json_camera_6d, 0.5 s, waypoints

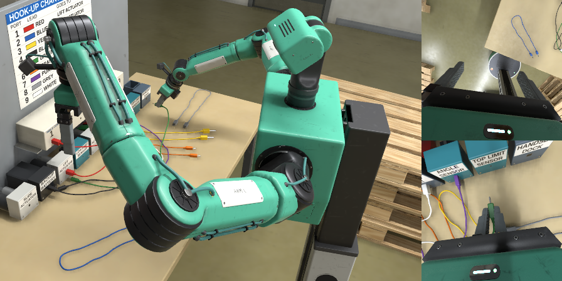R -222 -161 2113, -50 60 62, 42 -46 78, 11. L -267 -17 1000, -8 83 56, 16 -54 83, 110. Base. Camera 1968, 8 -83 -56
{"right": {"position": [-0.222, -0.161, 2.113], "rotation": [-0.755, -0.655, 0.023, 0.420, -0.456, 0.784], "gripper": 0.011}, "left": {"position": [-0.267, -0.017, 1.000], "rotation": [-0.984, -0.154, 0.093, 0.163, -0.541, 0.825], "gripper": 0.110}, "base": [0.000, 0.000, 0.000]}

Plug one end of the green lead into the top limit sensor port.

{"right": {"position": [-0.283, -0.142, 2.179], "rotation": [-0.776, -0.630, -0.020, 0.366, -0.477, 0.799], "gripper": 0.000}, "left": {"position": [-0.267, -0.017, 1.000], "rotation": [-0.984, -0.155, 0.092, 0.163, -0.542, 0.825], "gripper": 0.110}, "base": [0.000, 0.000, 0.000]}
